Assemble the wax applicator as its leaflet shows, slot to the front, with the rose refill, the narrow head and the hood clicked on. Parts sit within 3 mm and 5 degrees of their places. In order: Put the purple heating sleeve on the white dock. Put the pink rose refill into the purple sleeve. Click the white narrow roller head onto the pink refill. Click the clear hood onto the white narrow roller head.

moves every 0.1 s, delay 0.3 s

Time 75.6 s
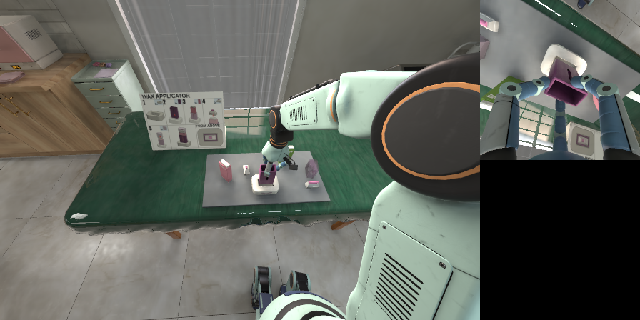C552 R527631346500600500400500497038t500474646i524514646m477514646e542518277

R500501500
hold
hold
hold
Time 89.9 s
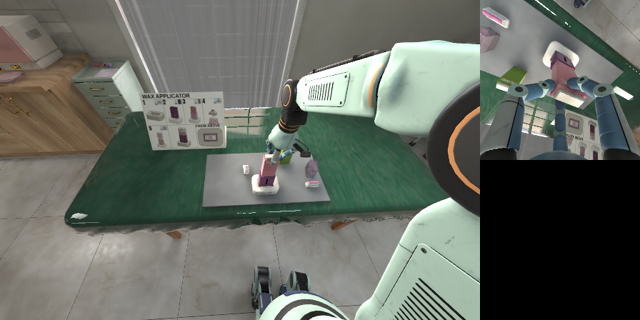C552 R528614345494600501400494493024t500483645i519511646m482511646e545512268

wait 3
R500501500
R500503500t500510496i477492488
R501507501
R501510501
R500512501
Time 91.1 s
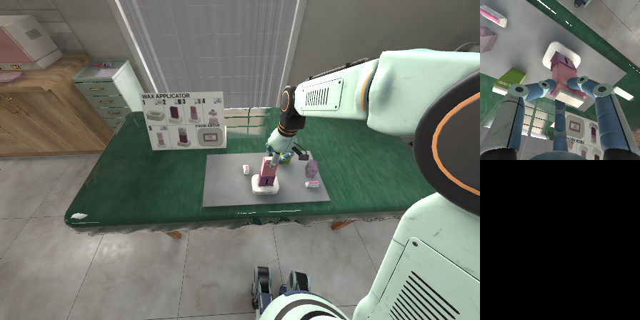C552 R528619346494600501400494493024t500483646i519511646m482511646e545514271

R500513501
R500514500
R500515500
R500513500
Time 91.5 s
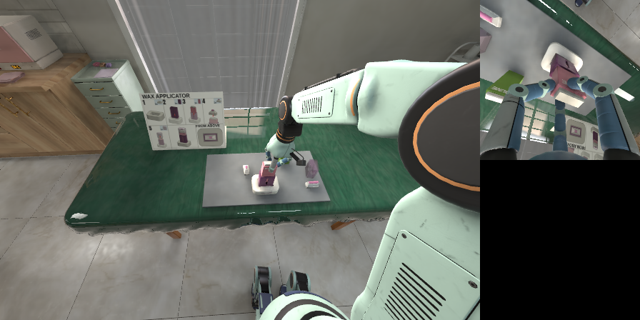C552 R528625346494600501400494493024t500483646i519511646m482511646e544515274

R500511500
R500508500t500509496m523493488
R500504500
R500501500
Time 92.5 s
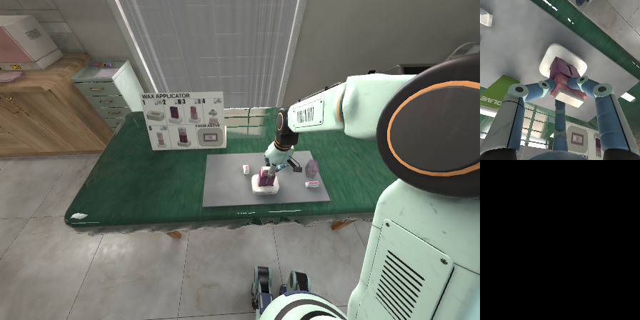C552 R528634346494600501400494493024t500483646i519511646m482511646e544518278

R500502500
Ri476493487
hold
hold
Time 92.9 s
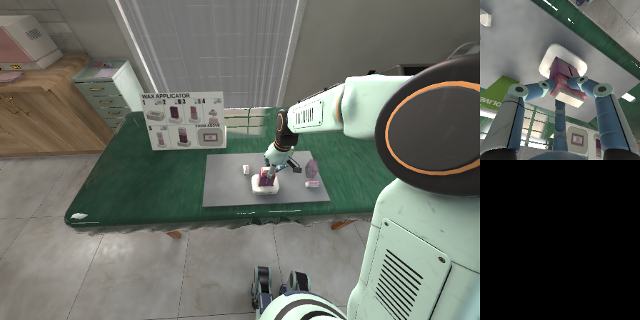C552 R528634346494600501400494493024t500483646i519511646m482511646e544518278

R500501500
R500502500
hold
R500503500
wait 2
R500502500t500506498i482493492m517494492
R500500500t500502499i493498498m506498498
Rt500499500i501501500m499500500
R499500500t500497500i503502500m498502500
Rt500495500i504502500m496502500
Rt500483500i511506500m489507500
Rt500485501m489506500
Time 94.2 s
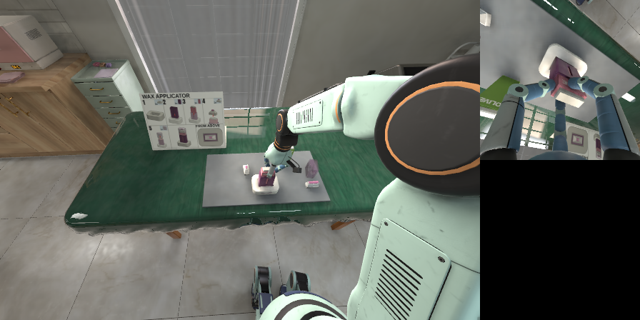C552 R528634346494600501400494493027t500482646i520512647m480512646e544518278

Rt500489501i506503500m493504500
Ri501500500m498501500
hold
R500499500
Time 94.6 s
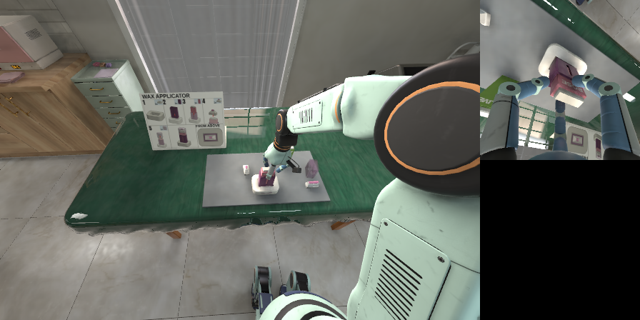C552 R528635346494600501400494493051t500467646i530517647m471517646e544518278

R500498500m500499500
R500498500
R500496500
R500493500
R500491500
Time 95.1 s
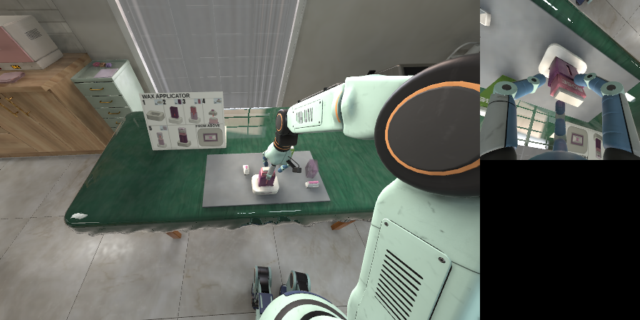C552 R528634346494600501400494493052t500466647i529517647m470517646e544518278

R500489501
R499486501500501500500
R499484501500503500500
R499483501500506500500
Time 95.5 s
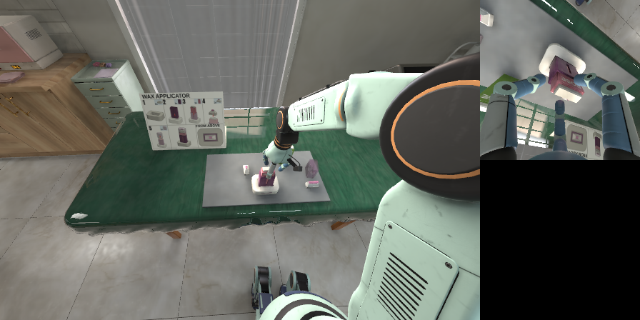C552 R528631346494600501400494493052t500466647i529517647m470517646e544517276

R497482502499510500500
R492483506499513500500
R487486510499515500500
R484493513499516499500
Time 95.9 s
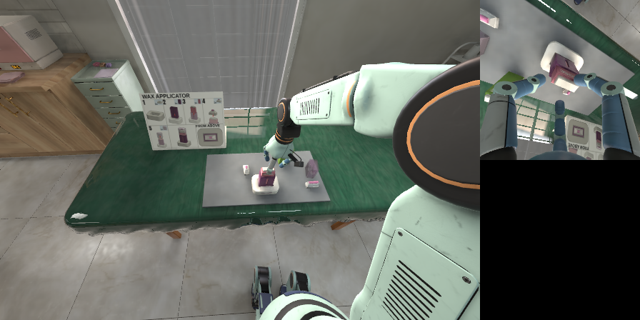C552 R528624346494600501400494500052t500466647i529517647m470517646e544515273

R482498514499517499500
R480501514500517500500
R481502513500517500500
R481501513500517500500
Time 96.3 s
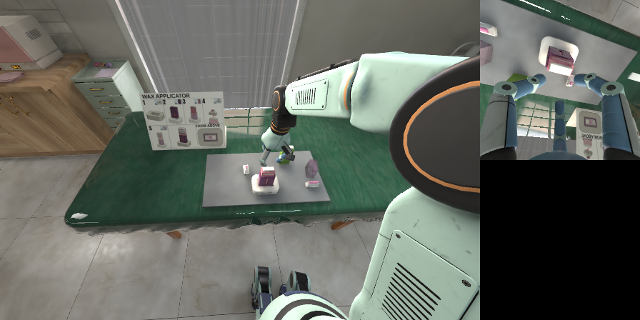C552 R522619351495600501403495524052t500466647i529517647m470517646e542517276

R481502512500517500500
R481502512499517500500
R482503513499516500500
R484509513500517499500
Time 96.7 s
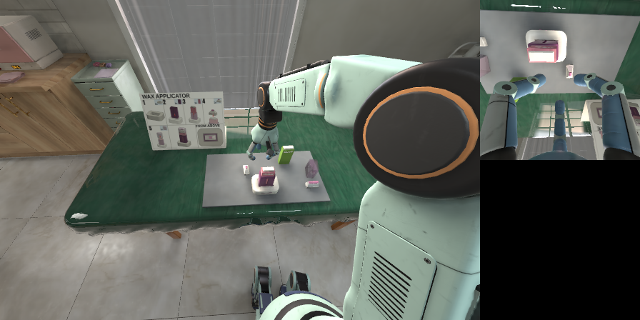C552 R513619357496600502413495548052t500466647i529517647m470517646e538520281

R487514511500517499500
R491518507500516500500
R494521504500517500500
R497523501500517500500
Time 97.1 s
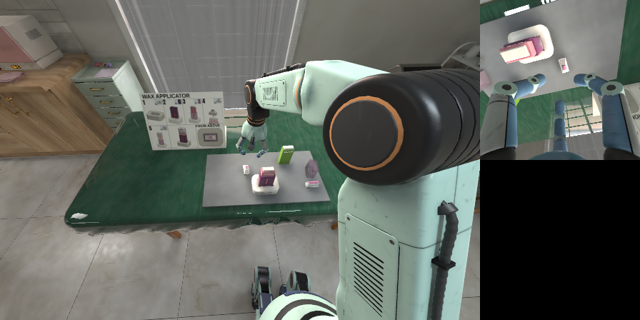C552 R506622362498600501428497570052t500466647i529517647m470517646e533526286

R499523500500517500500
R500523500500517500500
R500523500499517500500
R500523500499516499500
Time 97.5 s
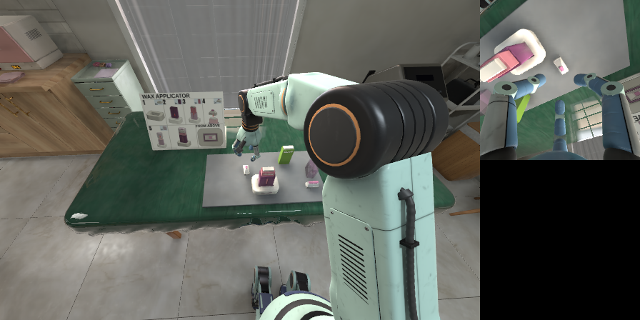C552 R503632364498600501449498586052t500466647i529517647m470517646e531530290

R500523500500516499500
R500522500500514500500
R500521500500511500500
R499518501500507500500
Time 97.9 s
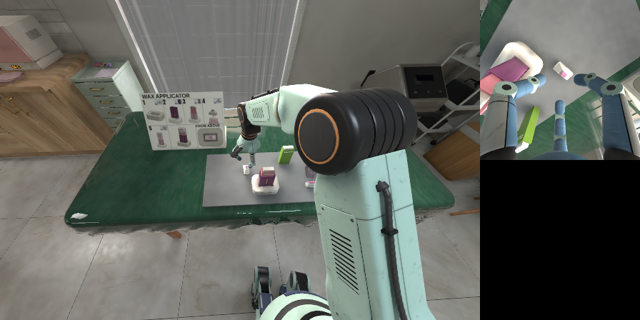C552 R503642364500600501472499596052t500466647i529517647m470517646e530534294

R499516500500504500500
R500514500
R500512499
R499510500
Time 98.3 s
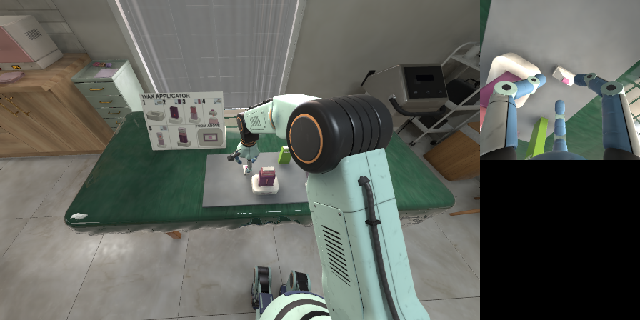C552 R503651364500600500487500599052t500466647i529517647m470517646e529538297

R499507500
R500504500
R501503500
hold
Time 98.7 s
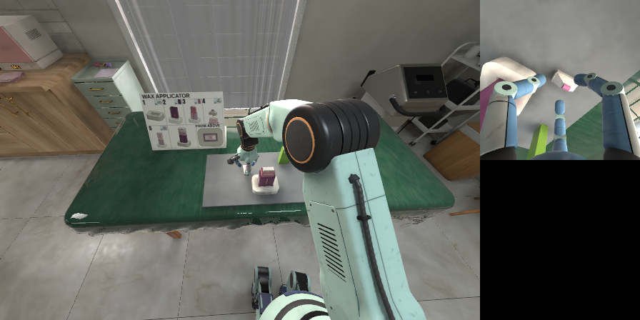C552 R503656364500600500487500599052t500466647i529517647m470517646e528541299

R500500500
hold
hold
R500502500
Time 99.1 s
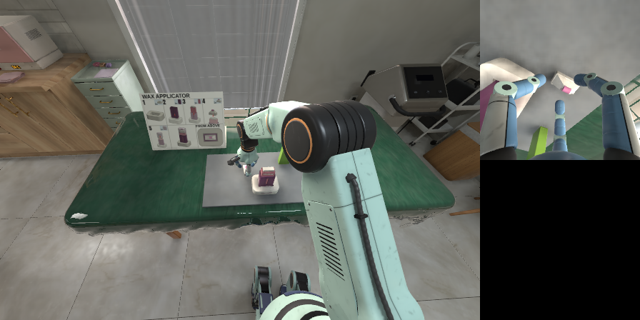C552 R503657364500600500487500599052t500466647i529517647m470517646e528541299

R500505500
R500508500
R501510500
R501511500
R500511500
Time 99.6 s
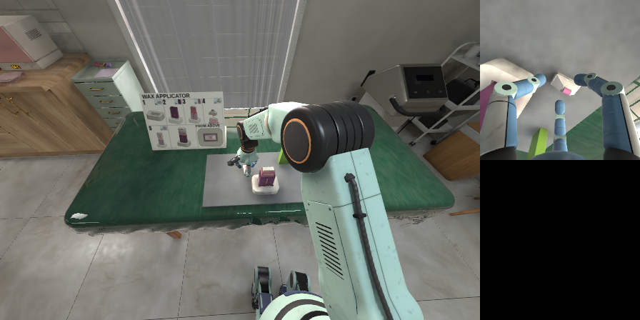C552 R503659364500600500487500599052t500466647i529517647m470517646e528542300

R500509500
R500506500
R500503500
hold
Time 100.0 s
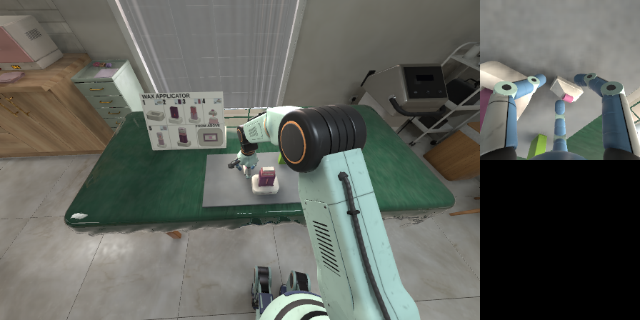C552 R503663364500600500487500599052t500466647i529517647m470517646e527544301

hold
Rt500506500i496498500m504498500
hold
Rt500506500i496498500m504498500
Rt500506500i496498500m504498500
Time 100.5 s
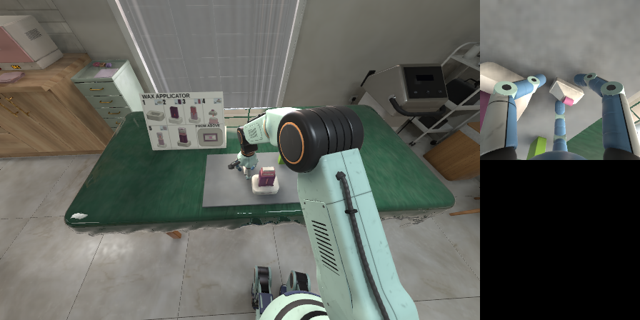C552 R503664364500600500487500599051t500467647i529517647m471517646e527545302

Rt500506500i496498500m504498500
Rt500506500i496498500m504498500
Rt500506500i496497500m504498500
Rt500506500i496497500m504498500
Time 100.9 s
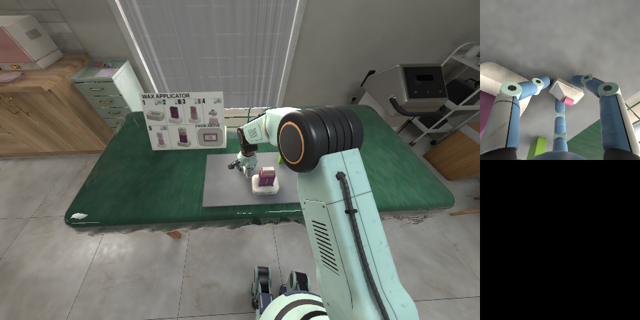C552 R503664364500600500487500599040t500474647i525514647m475514646e527545302

Rt500506500i496497500m504498500
Rt500506500i496498500m504498500
Rt500503499i497499499m502498499
Rt500507496i491495496m509495496
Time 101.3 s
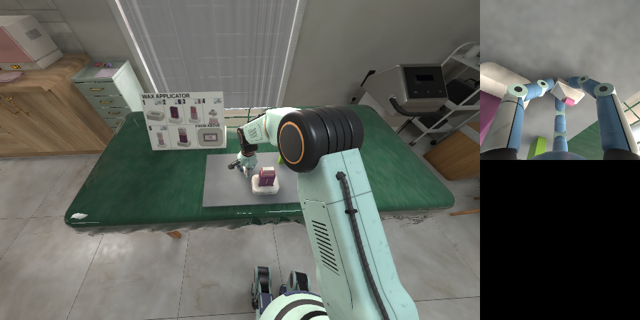C552 R503664364500600500487500599028t500481647i520511647m479512647e527545302

Rt500510494i485491492m515491492
Rt500512494i483490491m517491492
hold
Ri484492492
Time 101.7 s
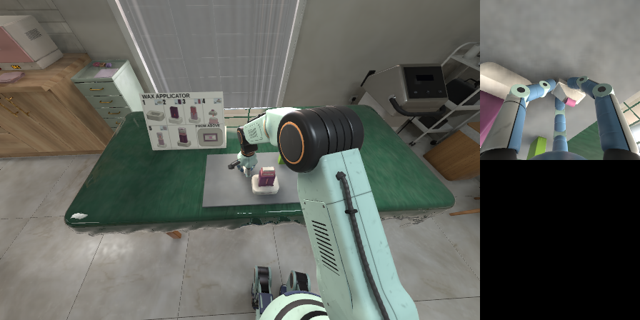C552 R503664364500600500487500599024t500484646i519510646m481511646e527545302

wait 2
R500499500
R500498500
R500496500
R500494500
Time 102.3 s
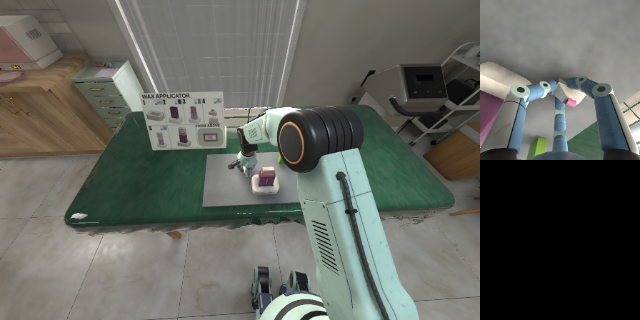C552 R503664364500600500487500599022t500485646i518510646m481511646e527545302

R500491500
R500489501
R500487501
R500485500
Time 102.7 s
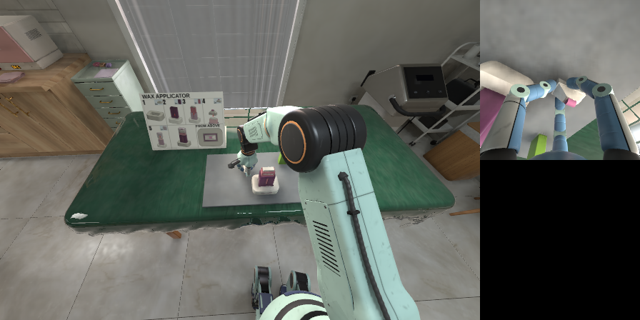C552 R503661364500600500487500599022t500485646i518510646m481511646e528543301

R500483499
R501481500t500510495i483493492m516493492
R501479500499499500500
R500477500499497500500
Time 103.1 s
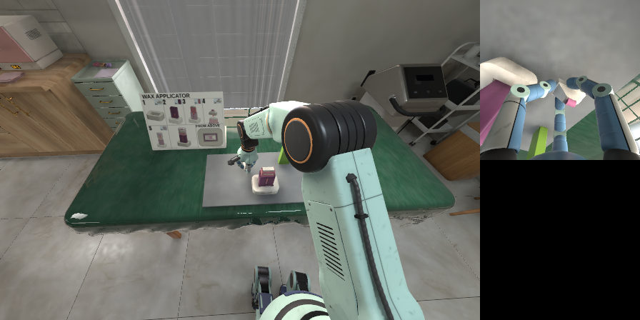C552 R503655364500600501487499599022t500485646i518510646m481511646e528540298

R500477500500494500500
R500478500500491500500
R500478500500488500500
R500478500500485500500
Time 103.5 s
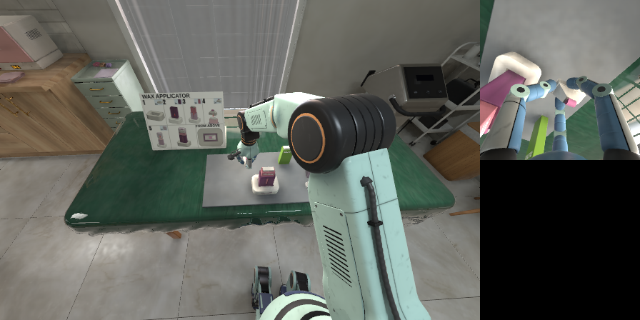C552 R503645364500600500482500598022t500485646i518510646m481511646e530535295

R500478500499483500500
R500479500499483500500
R501480500500484500500
R502480499500484500500
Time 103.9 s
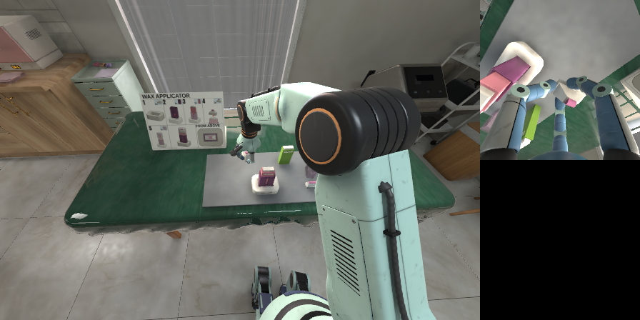C552 R503635364499600500461500592022t500485646i518510646m481511646e531532292

R504480497500483500500
R507481495500483499500
R510484492500484499500
R512486490499484500500t500509496i483493491m517494492
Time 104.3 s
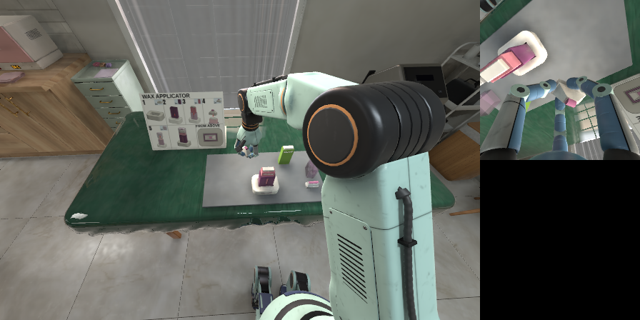C552 R504626363499600500439500579022t500485646i518510646m481511646e532528288

R515490488499484500500
R517494487499483500500
R517496487500483500500
R518497487500484500500
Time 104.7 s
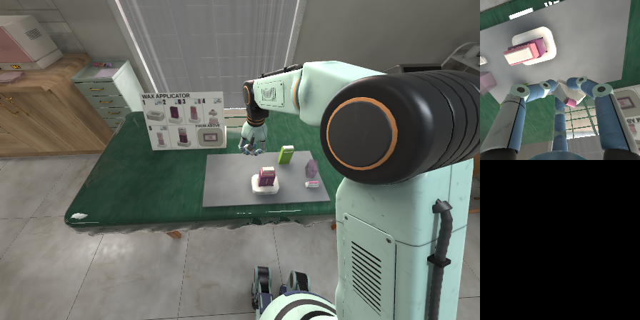C552 R510620359500600499421500562022t500485646i518510646m481511646e535523283

R518499487500484500500
R518500488499484500500
R517500488499483500500
R515502489500484499500
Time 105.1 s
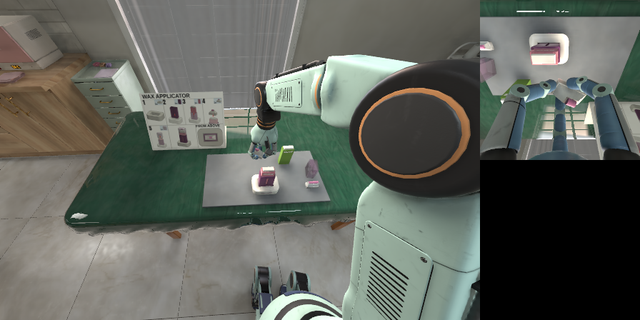C552 R518619353500600499408500540022t500485646i518510646m481511646e539518278

R514503489500484499500
R513504490500484500500
R511504493500486500500i482494491
R508505495499489500500
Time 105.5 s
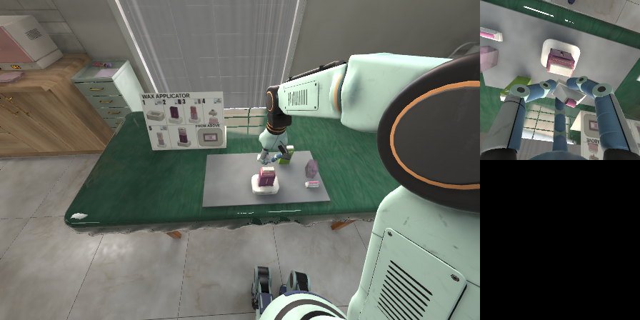C552 R525620348500600499401500515022t500485646i518510646m481511646e542516274

R504506496499493500500
R502506498500496500500
R501505499
R500504499
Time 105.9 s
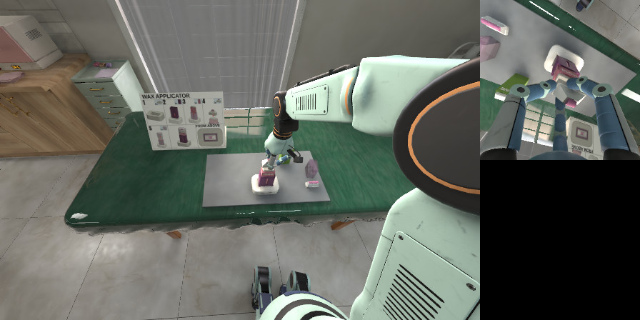C552 R528622345500600499400500498022t500485646i518511646m481511646e543515273

hold
hold
hold
R500502501t500508496m518494491
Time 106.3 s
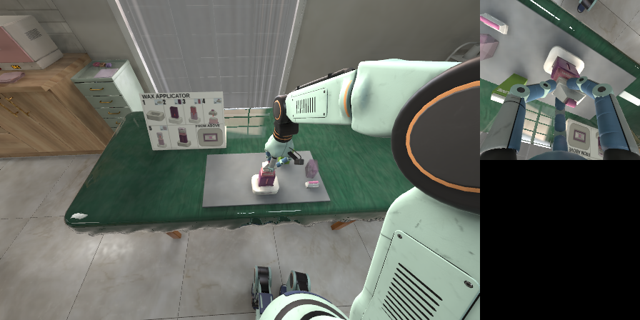C552 R528624345500600499400500496022t500485646i518511646m481511646e543515273

R500504501500499501500
R500504501
R500504501499499501500
R500504501
R500504500
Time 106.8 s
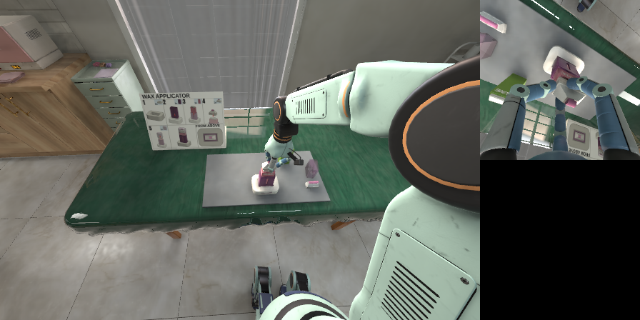C552 R528625345499600499400499496022t500485646i518511646m481511646e543516274

R500504500
R500503500
R500503500
R500504500
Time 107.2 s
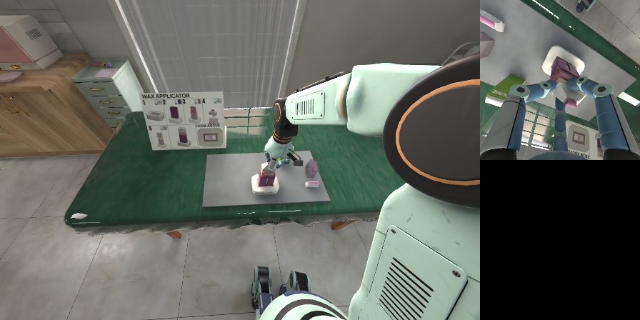C552 R528627346499600498400499495022t500485646i518511646m481511646e543516276

R500504500
R500503500
R500503500
R500504500
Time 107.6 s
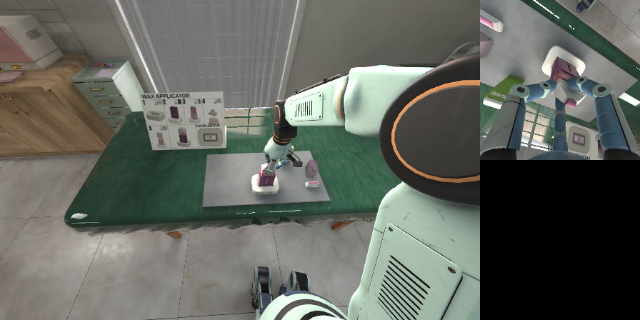C552 R528628346499600498400499495022t500485646i518510646m482511646e543517276

hold
hold
Rt500507497i482495492
hold
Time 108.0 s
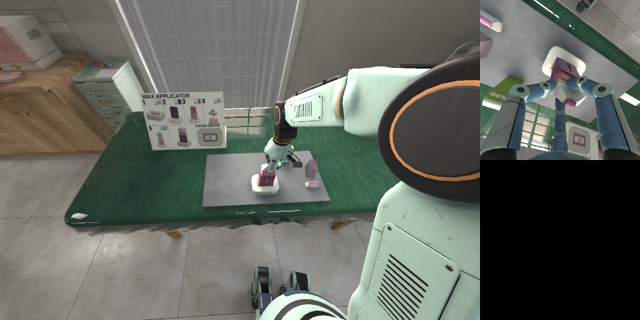C552 R528629346499600498400498495022t500485646i518510646m482511645e543517277

Rt500511495i477493488m521492489
Rt500520489i468486479m531486480
Rt500523486i464484474m535483475
R499502500500500498500t500523486m535483474
R499502500501500497500i464484474
R499503500501500497500
R499503500500500497500
hold
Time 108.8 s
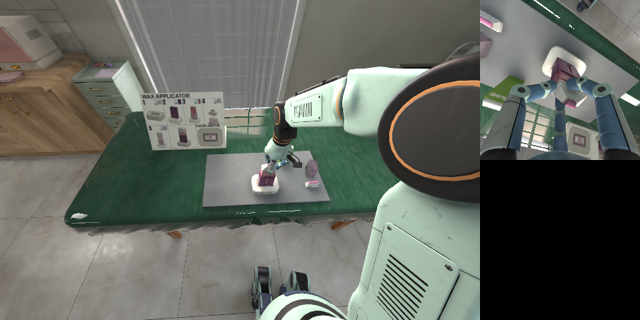C552 R528629346500600498400500495021t500486645i518510645m482511645e543517276

R499504500
R500504500500500499500
R499504500
hold
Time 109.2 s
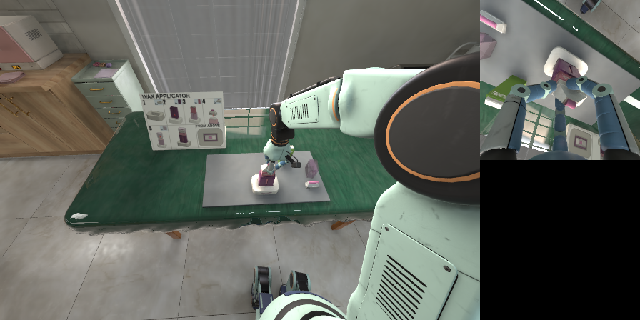C552 R528629346503600499400503495021t500486645i518510645m482511645e542517277

hold
R499504500500500499500
R499505500500500498500
hold
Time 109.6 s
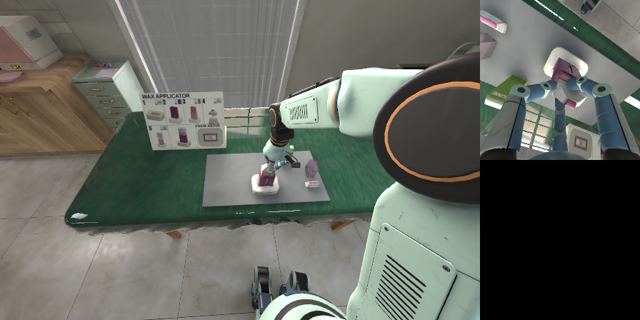C552 R528629346503600499400503495021t500486645i518510645m482510644e542517277

R499506500500500498500
R499505500500500498500
R500505500500500498500t500521487i464485473m535484475
hold
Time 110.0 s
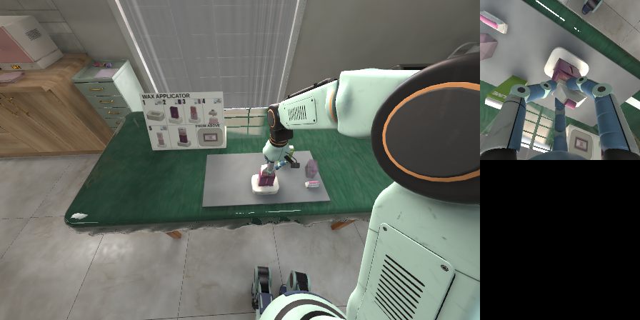C552 R528630346505600499400505495020t500486645i518510645m482510644e542517277

Ri464485474
hold
hold
R499503500t500518490i468488479m531487480
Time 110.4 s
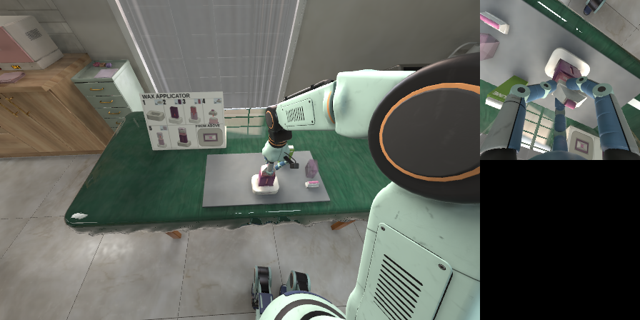C552 R528630346507600500400507495021t500486645i518510645m482511644e541517277

R499502500t500515492i470490482m528489483
R500501500499500500500t500513493i472491484m526490485
R500499500t500512494i474492486m525491487
R500498500t500511495i475493487m524492488
R500498500500500500500
R500498500t500510495i476493487m523493488
Ri476493488
Ri477493488m523493489
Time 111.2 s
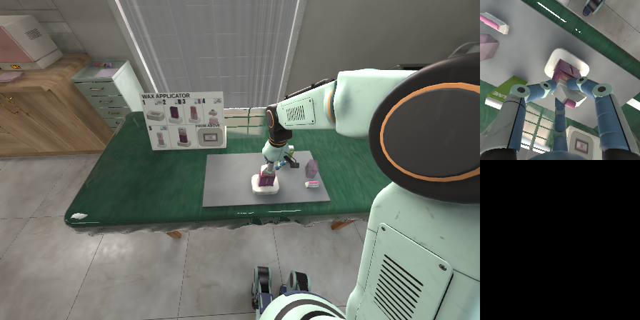C552 R528630345506600499400506495022t500485646i518510645m482511645e542517277

Rt500509495
Ri477494488m522493489
R500499500
R500498500
R500497500
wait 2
